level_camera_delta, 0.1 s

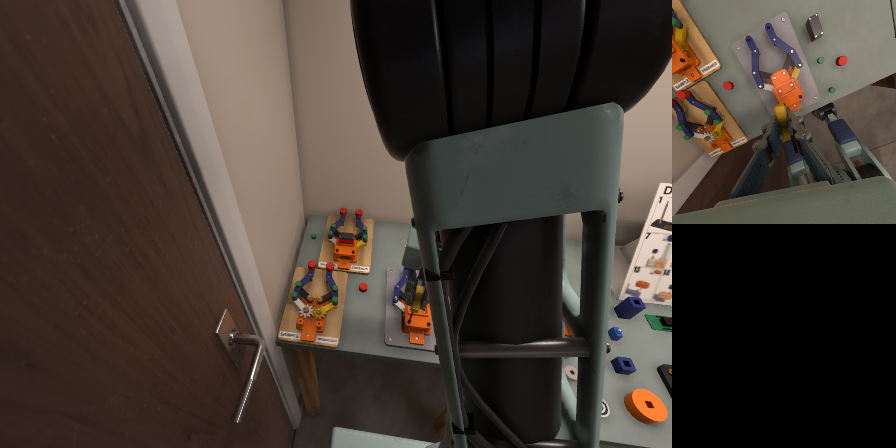R 167 582 343, 0 100 -1, 94 0 -33, 14. Base. Camera 1536, 0 73 69, 100 0 0

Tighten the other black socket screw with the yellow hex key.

R500498501500500500486 B500500500
